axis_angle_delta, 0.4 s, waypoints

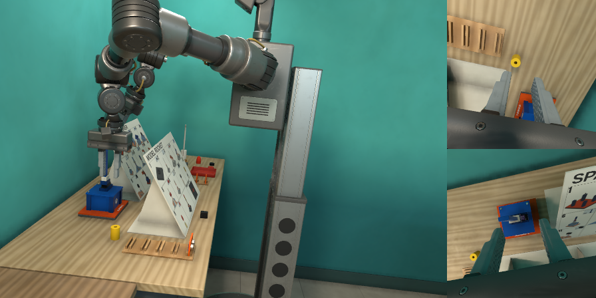R 527 78 307, 42 1 -91, 2 -100 0, 47. L 453 345 229, 0 0 -100, 100 0 0, 28. Base. Camera 120 1257 546, 2 -97 -23, -99 -4 10

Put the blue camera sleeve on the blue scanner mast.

right position: -3.5 -16.0 2.0; rotation: -0.14 0.50 0.86 22.3
left position: 0.0 -0.1 0.1; rotation: 0.92 -0.39 -0.05 0.1
base: 0.0 0.0 0.0
